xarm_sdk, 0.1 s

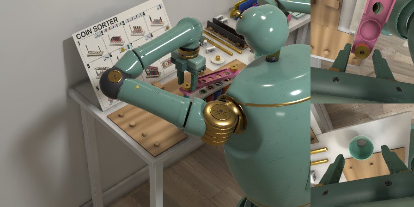R 442 -359 83, 0 0 -100, -100 0 0, 75. L 372 120 182, -1 1 -100, -99 -10 1, 44. Base. Camera -605 1068 1241, 59 -49 -64, -64 -77 0
right.set_servo_cartesian([442.4, -359.2, 83.2, -180.0, 0.0, -89.7])
right.set_gripper_position(578)
left.set_servo_cartesian([371.9, 119.9, 182.0, 179.7, 0.4, -84.0])
left.set_gripper_position(343)
base.move(0.0, 0.0, 0.0)

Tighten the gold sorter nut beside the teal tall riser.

left.set_servo_cartesian([371.8, 120.6, 182.5, 179.6, 0.4, -69.0])
base.move(0.0, 0.1, 0.0)
